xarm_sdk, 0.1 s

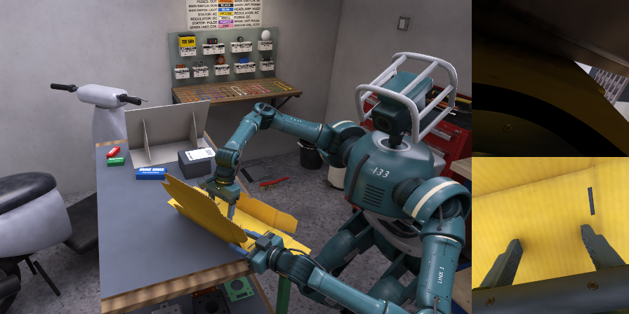R 555 -155 878, 16 9 -98, 48 -88 0, 75. L 545 8 903, 44 -89 -15, 88 46 -15, 56. Base. Camera 822 690 1596, -31 -82 -49, -94 35 1
right.set_servo_cartesian([554.8, -154.9, 878.3, -179.9, -10.2, 28.5])
right.set_gripper_position(582)
left.set_servo_cartesian([545.1, 7.5, 902.7, -136.2, 77.8, 160.9])
left.set_gripper_position(432)
base.move(0.0, 0.0, 0.0)

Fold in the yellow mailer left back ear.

right.set_servo_cartesian([555.6, -156.9, 871.4, -179.8, -10.0, 28.4])
right.set_gripper_position(584)
left.set_servo_cartesian([542.6, 13.8, 901.8, -131.9, 76.3, 165.0])
